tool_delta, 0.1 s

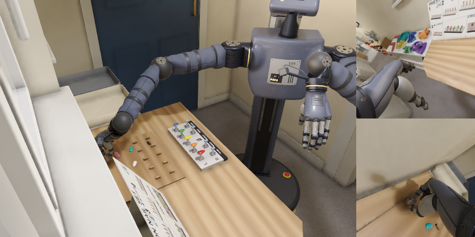R -307 817 871, 0 100 0, -85 0 53, 7, tips 15 31 124, 16 63 126, 6 43 74, -10 40 66, -21 39 59. L 390 597 720, 0 100 0, 18 0 98, 96, tips 15 12 123, 21 -106 124, 4 -106 125, -13 -107 122, -28 -104 102. Base. Camera 873, -1 59 81, 100 2 0

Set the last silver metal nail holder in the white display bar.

R500500500500500500495t500505500i500495500m500500500r500500500l500500500 L500500500
